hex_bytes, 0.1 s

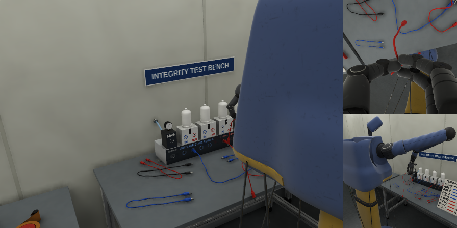R 286 464 1209, -30 94 -16, 95 31 -1, 0, tips 0 -9 160, 15 6 160, -15 5 161. Base. Camera 799, -2 32 95, 100 6 0

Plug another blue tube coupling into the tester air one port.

80C7D37D981B808809FFF8008207E68007E67F38007E67ED800800800
